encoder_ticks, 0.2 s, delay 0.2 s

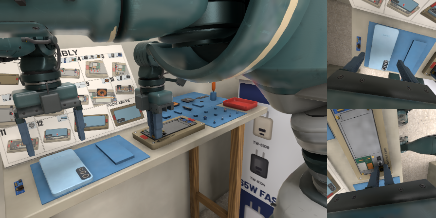R joints 74 -3 -89 95 -106 93 6, 329 105 29, 0 0 -100, -100 -2 0, 13. L joints 86 79 -92 122 -94 86 43, 362 341 74, 0 0 -100, 1 -100 0, 92. Torso joints 381. Base. Camera -116 395 271, 77 -56 -31, -60 -80 -6
2891,2019,1032,3128,845,3103,2118,13,3027,2945,1003,3433,979,3022,2542,92,381,0,0,2048

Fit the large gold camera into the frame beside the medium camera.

2889,2019,1030,3126,843,3101,2117,9,3027,2945,1003,3433,979,3022,2542,92,381,0,0,2048
